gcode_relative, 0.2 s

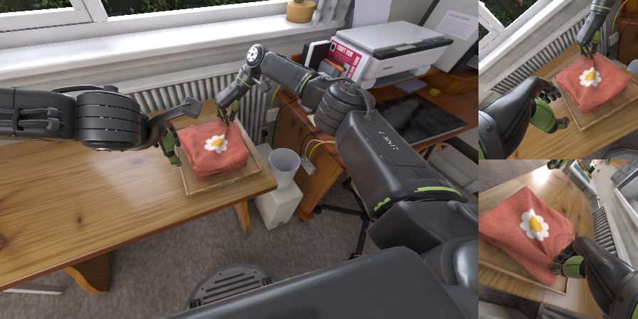R 610 -111 72, 0 1 -100, -4 100 1, 0, tips 15 40 126, 21 55 127, 1 51 127, -13 47 122, -28 49 109. L 421 60 164, 2 -13 -99, -100 -5 -1, 47, tips 15 -16 124, 21 -77 125, 4 -78 125, -13 -78 122, -28 -79 109. Base. Head -14 52. Camera 96 -19 509, 60 -15 -78, -25 -97 0

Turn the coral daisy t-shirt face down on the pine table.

T1 G91 G1 X0.0 Y0.0 Z0.0 A0.0 B0.0 C0.0 S0.4
T1 M100 (thumb) 0.3 2.1 -2.1
T1 M100 (index) -0.1 -1.1 -1.0
T2 G91 G1 X0.0 Y0.0 Z0.0 A0.0 B0.0 C0.0 S46.5
